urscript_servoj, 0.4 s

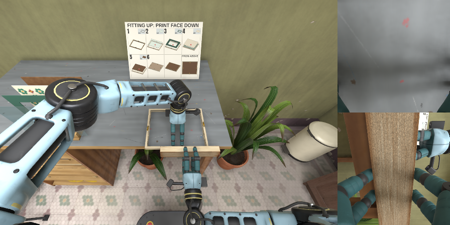R joints 12 33 -91 106 -78 -88 107, 362 -86 867, 100 -1 0, 0 0 100, 47, tips 18 -32 131, 19 32 130, -19 32 130, -19 -32 131. L joints 84 0 -110 64 -86 70 -115, 489 -38 864, 0 0 -100, -100 0 0, 112, tips 19 90 117, 19 -88 118, -19 -88 118, -19 90 116. Torso joints 737. Base. Head 0 51. Camera 126 -3 1431, 62 0 -78, 0 -100 0
servoj([0.2146, 0.5837, -1.5913, 1.8436, -1.3655, -1.5290, 1.8759]) # right
rq_move(147) # right
set_thumb([0.018, -0.032, 0.131]) # right
set_index([0.019, 0.032, 0.130]) # right
set_middle([-0.019, 0.032, 0.130]) # right
set_ring([-0.019, -0.032, 0.131]) # right
servoj([1.4675, 0.0015, -1.9136, 1.1196, -1.5090, 1.2146, -2.0127]) # left
rq_move(0) # left
set_thumb([0.019, 0.090, 0.117]) # left
set_index([0.019, -0.088, 0.118]) # left
set_middle([-0.019, -0.088, 0.118]) # left
set_ring([-0.019, 0.090, 0.116]) # left
set_torso([0.737])
set_base([0.000, 0.000, 0.0000])
set_head([-0.0015, 0.8985])

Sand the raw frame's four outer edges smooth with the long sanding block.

servoj([0.2032, 0.2122, -1.5591, 1.5762, -1.3671, -1.5264, 1.7712]) # right
rq_move(181) # right
set_thumb([0.018, -0.010, 0.125]) # right
set_index([0.020, -0.001, 0.118]) # right
set_middle([-0.018, -0.002, 0.118]) # right
set_ring([-0.020, 0.004, 0.118]) # right
servoj([1.4610, 0.0014, -1.9280, 1.1351, -1.5271, 1.1950, -1.9971]) # left
set_thumb([0.020, 0.113, 0.085]) # left
set_index([0.019, -0.118, 0.071]) # left
set_middle([-0.019, -0.118, 0.072]) # left
set_ring([-0.019, 0.118, 0.072]) # left
set_base([0.000, 0.000, 0.0001])
set_head([-0.0044, 0.8960])
